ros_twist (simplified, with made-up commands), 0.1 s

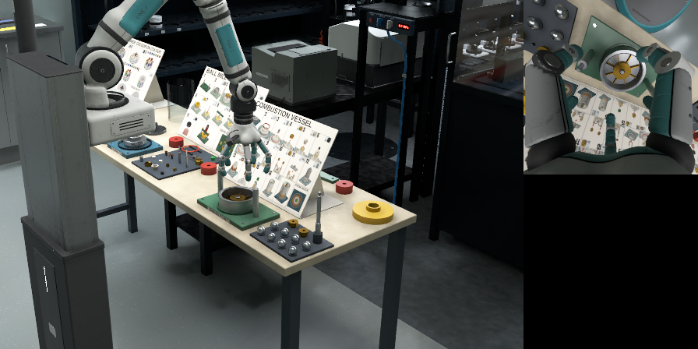R 449 -136 1012, 0 -1 -100, 46 89 -1, 122, tips 0 -72 147, 65 -21 147, 40 55 147, -40 55 147, -65 -21 147. Base. Camera -778 -1733 1855, 58 71 -40, 78 -63 1

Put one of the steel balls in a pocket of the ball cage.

twist: {linear: {x: 0.010, y: -0.095, z: 0.053}, angular: {x: 0.00, y: -0.01, z: -0.16}}
gripper: {position: 0.105}
thumb: {thumb_x: 0.000, thumb_y: 0.025, thumb_z: 0.000}
index: {index_x: -0.030, index_y: 0.009, index_z: 0.000}
middle: {middle_x: -0.019, middle_y: -0.029, middle_z: 0.000}
ring: {ring_x: 0.028, ring_y: -0.029, ring_z: 0.000}
little: {little_x: 0.030, little_y: 0.020, little_z: 0.000}
cmd_vel: {linear: {x: 0.000, y: 0.000}, angular: {z: 0.00}}
